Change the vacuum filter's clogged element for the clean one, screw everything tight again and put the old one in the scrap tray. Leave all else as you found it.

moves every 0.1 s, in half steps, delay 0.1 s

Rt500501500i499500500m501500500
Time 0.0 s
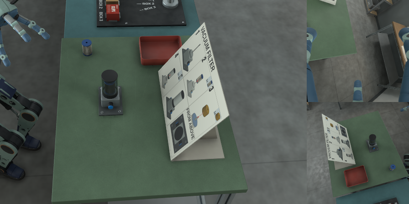C552 R427705450565552445451473417142t500418647i571541647m429541647e329648546

R512502505508500499500t500512500i490494500m510494500
R529508512520498498500
R546514517530498499500t500510499i491495499m509495499
R554518519536498501500t500507499i491495499m509495499
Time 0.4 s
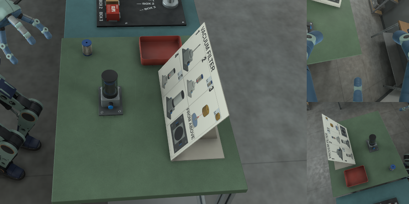C552 R431707452566557451452482414125t500429647i561535647m439535647e331647543

R556522520537500505500t500506500i490495500m510495500
R557524522539500506500t500505500i490494500m510494500
R557526522538502508500t500506500i489494500m511494500
R556528520537504512500t500507500i490494500m510494500
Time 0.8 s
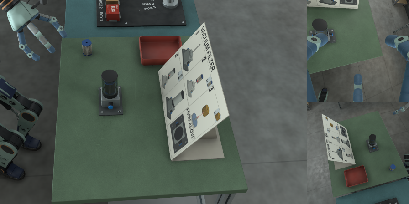C552 R443712456564571469451505413103t500437647i550529647m450529647e339645533

R553532521535506514500t500508500i496497500m504497500
R555534522534508515500t500509500i497498500m503498500
R554534519532510518500t500509500
R554536519527512520500t500501500i492496499m508496499
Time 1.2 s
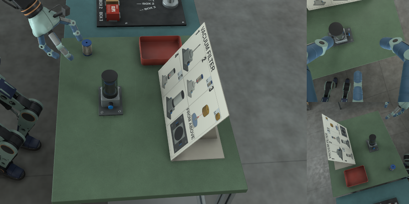C552 R455719461554583485445522420085t500447646i543525647m457525647e352646522

R556540520526514522500t500515498i476486494m524486494
R553542521525516523500t500508499i491495499m509495499
R551542519521518525500t500500501i508504501m492504501
R553544521518520528500t500494501
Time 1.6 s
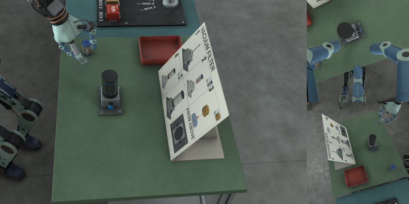C552 R466728466537593498431526432056t500458646i529517644m471517644e368651512

R553546521514522527500
R553548521509524526500t500498500
R550548521507524526500
R550550521501526527500
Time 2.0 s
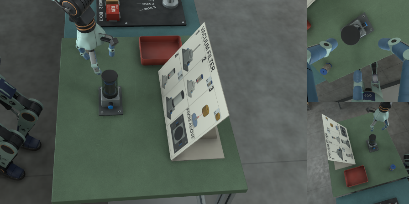C552 R477739470517599502416516447079t500452647i541524646m459524646e387661505

R544546519499526523500
R537540515497524519500
R522526508498514512500
R510512503499506504500
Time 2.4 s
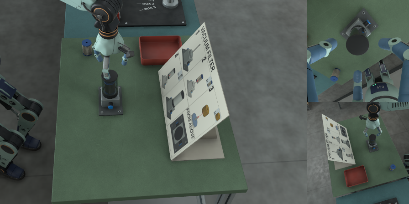C552 R486748473501600501407501464080t500452647i542524646m458524646e403675503

R502502501
hold
hold
R495508503500508500500
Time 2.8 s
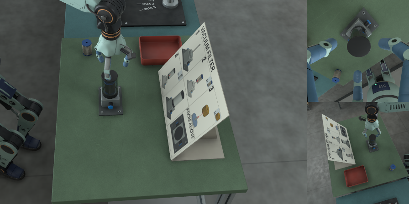C552 R486749473500600500406500465080t500452647i542524646m458524646e405678502

R485520506500522500500
R485534506500530500500
R492542504500532500500
R497550503500532500500
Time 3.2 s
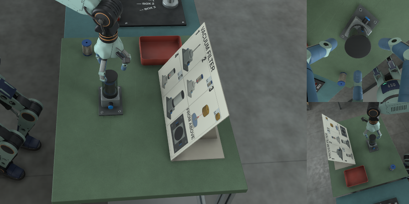C552 R484754474500600500402500481080t500452647i542524646m458524646e404676503

R499550502500532500500
R500548500500532500500
R500542500500532500500
R500528500500524500500
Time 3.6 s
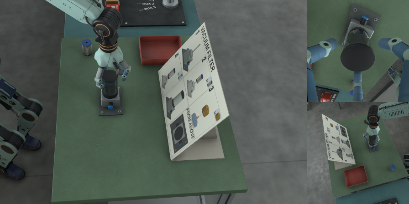C552 R484765474500600500400500505080t500452647i542524646m458524646e405678503

hold
hold
hold
hold
Rt500505500i496498500m504498500
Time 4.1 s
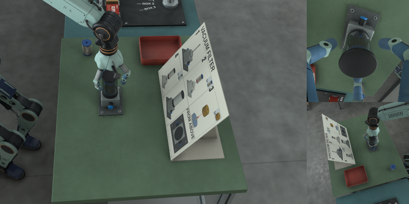C552 R484767474500600500401500513080t500452647i542524646m458524646e406678502

R500498500
Rt500505500i496498501m504498501
R500500500500498500500t500505500i496498500m504498500
R500500500t500505500i496498500m504498500
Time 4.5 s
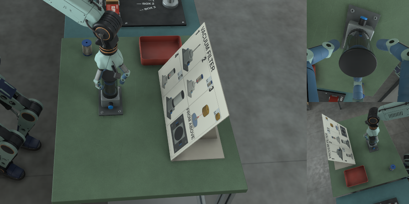C552 R484767474500600500401500513071t500457647i538522647m462522647e406678502

Rt500505500i495498500m505498500
R500500500500498500500t500505500i496498500m504498500
Rt500505500i496498500m504498500
Rt500505500i496497500m504497500
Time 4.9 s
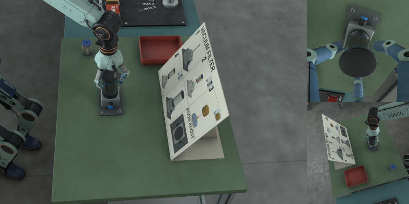C552 R484767474500600500401500511059t500464647i533519647m467519647e406678502

R500500500500496500500t500501500i496497500m504497500
R500500500500484500500t500502500i499499500m501499500
R500500500500472500500t500511496i489493496m512493496
R500500500500456500500t500520493i478487491m524488491
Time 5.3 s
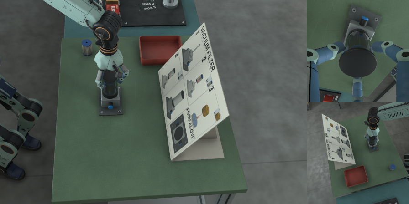C552 R484767474500600500400500503056t500465647i531518647m468517647e406678502

R500500500500440500500t500526490i471482486m532485485
R499498502500418500500i474480486m533487485
R499498502498402499500m534488485
R499498502498396499500t500524490m534488485
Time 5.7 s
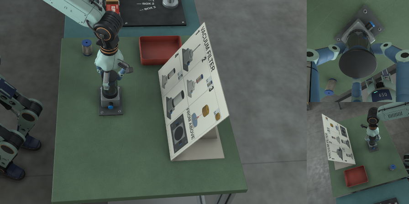C552 R484767474500600500411500454052t500467646i528518646m468515646e406679502

R498498499500396500500
R500498497500396500500
R501498498501396498500i471483486m530486486
R501498498501396498500
